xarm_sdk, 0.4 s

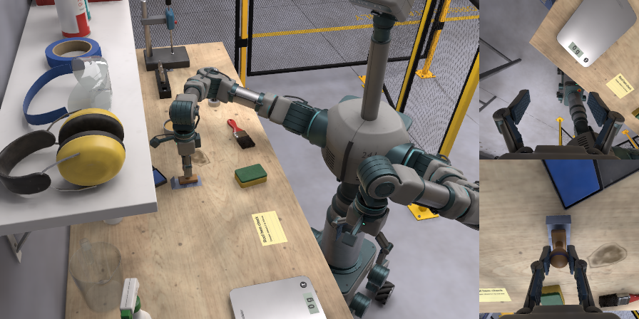R 448 -410 60, 0 1 -100, -63 -78 -1, 28. L 543 207 220, 0 0 -100, 0 -100 0, 96. Camera 1238 383 1025, -62 -46 -64, -61 79 2
right.set_servo_cartesian([448.4, -410.2, 59.6, -179.7, 0.3, -39.2])
right.set_gripper_position(251)
left.set_servo_cartesian([542.8, 206.7, 219.8, -179.9, 0.1, 0.0])
left.set_gripper_position(850)

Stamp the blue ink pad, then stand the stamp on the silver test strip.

right.set_servo_cartesian([448.6, -409.6, 57.1, -179.7, 0.3, -39.2])
right.set_gripper_position(173)
left.set_servo_cartesian([542.7, 206.9, 219.8, -179.9, 0.1, 0.0])
